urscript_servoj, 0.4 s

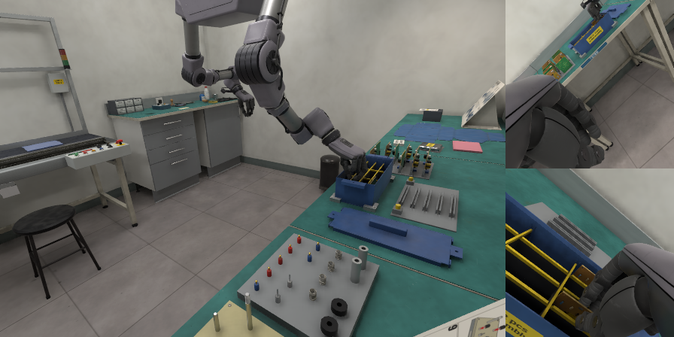R joints -38 2 88 -52 -60 118, 125 -397 78, 1 -13 -99, 9 -99 13, 4, tips 15 35 125, 21 55 126, 5 54 124, -11 40 61, -27 38 55. L joints 8 26 86 68 -96 -95, 408 324 197, 5 -9 -99, 10 99 -9, 8, tips 15 -35 124, 21 -58 125, 5 -58 125, -11 -40 66, -27 -38 59. Torso joints 707. Base. Camera -670 -659 427, 69 62 -36, 65 -76 -6
servoj([-0.6710, 0.0277, 1.5425, -0.9132, -1.0393, 2.0549]) # right
rq_move(244) # right
set_thumb([0.015, 0.035, 0.125]) # right
set_index([0.021, 0.055, 0.126]) # right
set_middle([0.005, 0.054, 0.124]) # right
set_ring([-0.011, 0.040, 0.061]) # right
set_little([-0.027, 0.038, 0.055]) # right
servoj([0.1401, 0.4563, 1.4975, 1.1922, -1.6722, -1.6551]) # left
rq_move(234) # left
set_thumb([0.015, -0.035, 0.124]) # left
set_index([0.021, -0.058, 0.125]) # left
set_middle([0.005, -0.058, 0.125]) # left
set_ring([-0.011, -0.040, 0.066]) # left
set_little([-0.027, -0.038, 0.059]) # left
set_torso([0.707])
set_base([0.000, 0.000, 0.0000])

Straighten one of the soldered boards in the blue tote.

servoj([-0.6799, 0.0458, 1.5776, -0.8465, -1.0379, 2.0029]) # right
rq_move(234) # right
set_thumb([0.015, 0.033, 0.125]) # right
set_index([0.021, 0.058, 0.126]) # right
set_middle([0.005, 0.058, 0.124]) # right
set_ring([-0.011, 0.040, 0.063]) # right
set_little([-0.027, 0.038, 0.057]) # right
set_thumb([0.015, -0.036, 0.124]) # left
set_index([0.021, -0.059, 0.125]) # left
set_little([-0.028, -0.038, 0.059]) # left
set_base([0.000, 0.000, -0.0002])
